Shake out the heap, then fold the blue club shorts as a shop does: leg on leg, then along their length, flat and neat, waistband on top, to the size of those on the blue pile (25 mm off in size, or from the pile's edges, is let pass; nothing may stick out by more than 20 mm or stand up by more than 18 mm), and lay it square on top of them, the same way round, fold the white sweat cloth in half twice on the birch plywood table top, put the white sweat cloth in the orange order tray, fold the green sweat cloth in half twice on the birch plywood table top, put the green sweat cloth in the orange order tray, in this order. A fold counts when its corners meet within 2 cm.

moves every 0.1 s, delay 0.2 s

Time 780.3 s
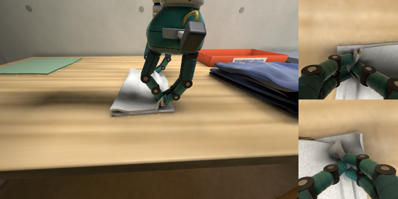C532 R508530353495600505600505500000t500490646i512502647m488501647e569467302 L510530302495600504400495500000t500513644i512500646m488499645e439464303 E500532

hold
L500500500
hold
Ri500475485 Lt500473485m500519488
Rt500521488i500485491m500486491 Lt500481491i500512492m500510493
Rt500502496i500505497m500506497 Lt500497498i500493498m500492499
Rt500488500i500519500m500520500 Lt500509501i500479500m500480501
Rt500485500i500521500m500521500 Lt500513502i500478501m500479502
Rt500485502i500518501m500518501 Lt500513502i500481501m500483501
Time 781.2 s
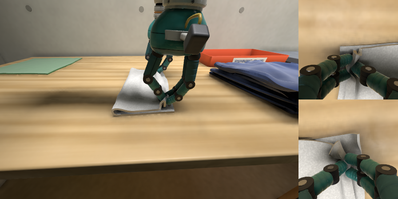C532 R509530353495600505600505500003t500488644i512508646m488508645e569467302 L510530302495600504400495501005t500513643i512492645m488492645e439464303 E500532

Rt500494500i500508500m500508500 Lt500506501i500492501m500493501
Rt500499500i500502500m500502500 Lt500501500i500499500m500498500
Ri500499500m500499500
Lt500499500
hold
hold
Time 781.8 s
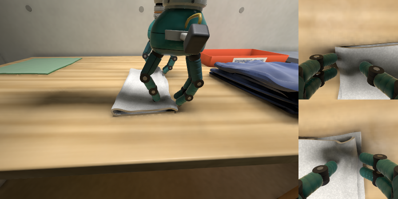C532 R509530353495600505600505500030t500476645i512523647m488523646e569467302 L510530302495600504400495501031t500524645i512477646m488477646e439464303 E500532

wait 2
R500496500 L500495500500499500500
R500491501 L500490500
R499487501 L500487499
R499489500 L500489499
R499493500 L500493499
hold
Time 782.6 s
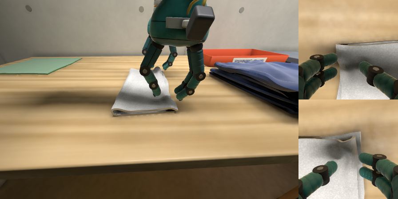C532 R509526353495600505600505500030t500476645i512523647m488523646e569465302 L510526302495600504400495500031t500524645i512477646m488477646e439462303 E500532

hold
hold
R506496500500503500500t500495500i500505500m500505500 L492496501500503500500t500505500i500495500m500495500
R512492501500507501500 L482492502500507499500
R517488502500512501500 L474488504500512498500m500496500
R519488502500515501500 L469487505499515498500
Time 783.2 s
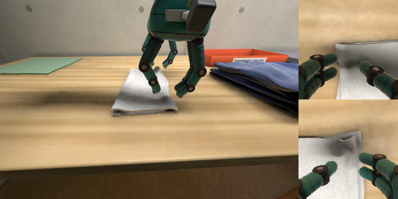C532 R511523353495600506600505495037t500472645i512526647m488526646e572463302 L507523302496600504400496505037t500528645i512474647m488473647e435460303 E500532

R515490502500517501500 L467488508499517498500
R510495501500518501500 L469492510499518499500
R507498501500518501500 L471494513500519500500e470493491
R505500502500519501500 L472495515500519501500
R503500502500519501500 L473496518500518501500
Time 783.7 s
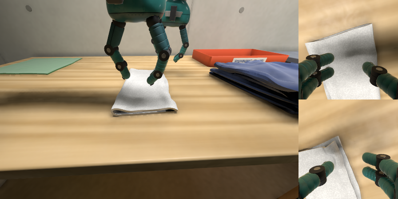C532 R518519354495600507593507464040t500471645i512528647m488528646e578461301 L490518307500600504407499536040t500529645i512472647m488472647e416457299 E500532

R502501501500518501500 L474497520499518501500
R502500501501518502500 L476498522500519501500
R502500501501519502500 L480498523500519501500
R502500502500519501500 L484498524500519501500
R501500502500518501500 L488499525500519500500
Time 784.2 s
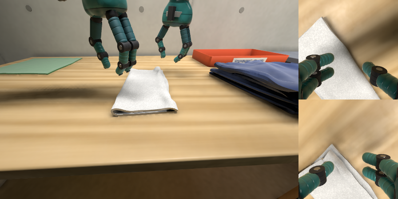C532 R519519355495599510577510437040t500471645i512528647m488528646e580461300 L478516317500600503423498563040t500529645i512472647m488472647e405456294 E500532

R500500502499518501500 L493500526500519500500
R500500502498518502500 L498501528501519500500
R498501502497518502500 L502502531501519499500
R497502503496518502500 L503503534500519498500e513502506
R495502503495518503500 L505505536500518497500
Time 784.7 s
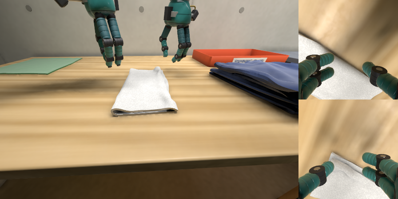C532 R520519356496599509550510414040t500471645i512528647m488528646e578462301 L474516331501600503450498586040t500529645i512472647m488472647e407458295 E500532

R493503503495518503500 L507506537500518497500
R492505503495518502500 L509509535500519497500
R490505504496517502500 L511511533500518498500
R489507504495514502500 L512514527499515498500
R488510504495509501500 L513515520498510498500
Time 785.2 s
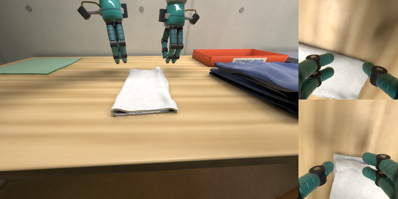C532 R516521357493600502518503402040t500471645i512528647m488528646e571464302 L477520350507600500482501598040t500529645i512472647m488472647e420462300 E500532

R487514503495504500500 L513516513497505499500
R487515503496501500500 L512514507497502500500
R492510502 L508509503
hold
R500500499500500500500
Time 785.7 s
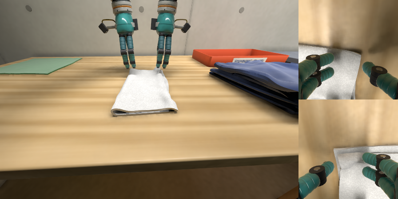C532 R509528359492599494506495400040t500471645i512528647m488528646e560467303 L484527358509599493495507600040t500529645i512472647m488472647e434466303 E500532

hold
R500501500
R499502502 L500502501
R498504502 L501505502
R498505502 L501506502
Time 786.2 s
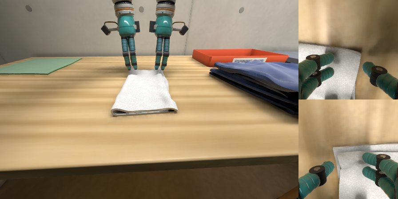C532 R509528359492599494506494400040t500471645i512528647m488528646e559467303 L484528358509599494495507600040t500529645i512472647m488472647e434467303 E500532

R499505502 L501505501
R499503501
L500501500
hold
hold
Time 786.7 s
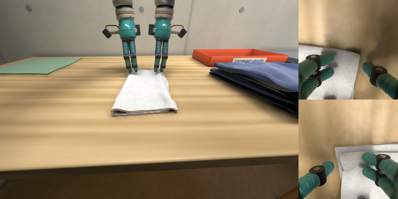C532 R509530360492599494506494400040t500471645i512528647m488528646e557468303 L484530359509599494495507600040t500529645i512472647m488472647e435468303 E500532

R500501501500501500500 L500501500
R501503501 L501503500
R501505500 L501504500500501499500
R501505500 L500505500
R500504500 L499505500
R500505500 L500505500
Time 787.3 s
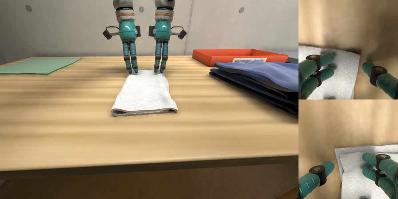C532 R509531360492599494505494400040t500471645i512528647m488528646e557469303 L485531359510599494496506600040t500529645i512472647m488472647e435469303 E500532

R501505500 L500505500
R501505500 L500505500
R501505500 L500505500
R500500501 L500500500
Li500500501
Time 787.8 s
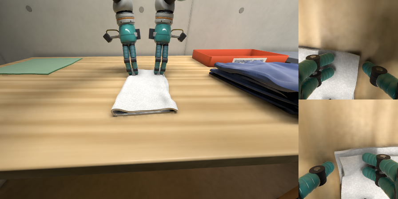C532 R509533360492599494505494400040t500471645i512528646m488528646e557470303 L485533359510599494496507600040t500529645i512472646m488472646e435470303 E500532

Ri500501501m500501501
hold
hold
R500501500 Li500499501
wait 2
R500502500 L500502500
Li500499500m500499501
R500502500
hold
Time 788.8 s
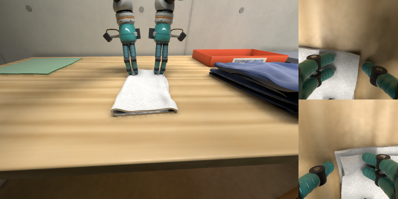C532 R509533360492599494505494400040t500471645i512528647m488528647e557469303 L485533359510599494496507600040t500529645i512472647m488472647e435469303 E500532

hold
R500503500498500500500 L500503500498500500500
R500503500497500500500 L501503500497500500500
R500503500497500500500 L501503500497500501500
R500503500497499500500i500501501 L501503500497500501500
Li500498501
R500503500499500500500
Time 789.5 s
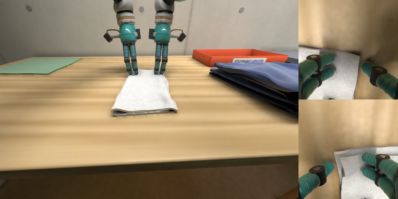C532 R509533360492599490506490401040t500471645i512527646m488528647e552470302 L485533359509599490496510599040t500529645i512472647m488472647e439470303 E500532

Lt500500501
Li500499500m500500499
Rt500500501
Ri500502501
Rm500501500
R500502500i500502500 L500503499
Lt500501500
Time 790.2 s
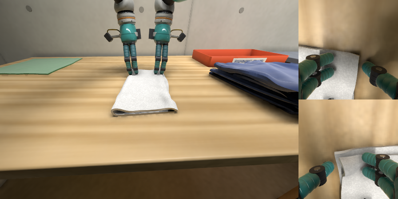C532 R509533360492599489506489401040t500471646i512528647m488528647e552470303 L485533359509599490496511599040t500529646i512471647m488472646e439470303 E500532

hold
Li500500499
L501502500
Rm500500499
hold
Rt500505500i500496500m500496500 Lt500497501i500503501m500503501
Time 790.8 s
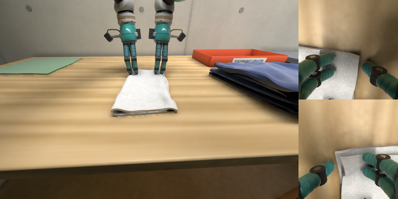C532 R509533360492599489506489401040t500471646i512528647m488528646e552469302 L485533359509599489496511599040t500529645i512471646m488472646e439470303 E500532

Ri500495500 Lt500496500m500504500
Rt500506500i500495500 Lt500495500i500504500m500505500
Rt500506500i500495500m500495500 Lt500494500i500505500m500505500
Rt500506500i500495500m500495500 Lt500495500i500505500m500505500
Rt500506500i500495500m500495500 Lt500495500i500505500m500505500
Rt500506500i500495500m500495500 L500503500t500495500i500505500m500505500
